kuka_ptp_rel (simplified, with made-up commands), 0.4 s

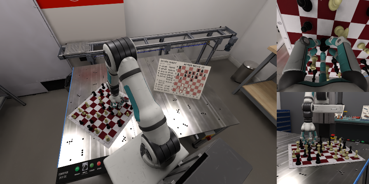R joints 4 44 111 0 25 -68, 541 -34 51, 0 0 -100, 44 90 0, 35, tips 0 -25 146, 24 -8 146, 16 22 146, -14 20 146, -25 -8 146. Torso joints 762. Base. Camera 4 143 902, 50 -36 -79, -58 -81 0

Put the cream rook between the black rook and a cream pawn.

PTP_REL {A1 -0.03, A2 -1.57, A3 0.28, A4 -0.11, A5 1.33, A6 0.64}
GRIP(33.9)
SET_index({index_x -0.2, index_y -0.1, index_z 1.0})
SET_middle({middle_x -0.6, middle_y -1.4, middle_z -0.2})
